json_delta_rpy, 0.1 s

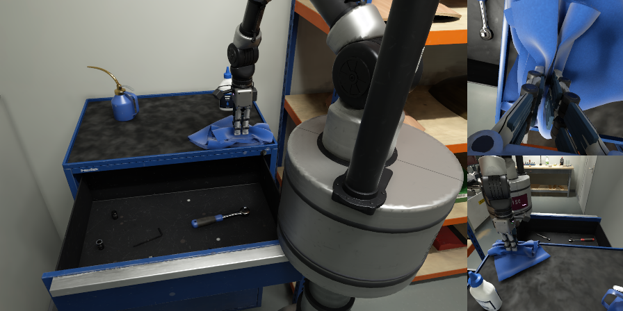R 448 -201 233, 1 -1 -100, 71 -71 1, 10. Camera -89 638 824, 46 -68 -58, -83 -56 1

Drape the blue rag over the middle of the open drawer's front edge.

{"arm": {"position": {"x": -2.8, "y": 8.1, "z": 22.1}, "grip": 0.05}}
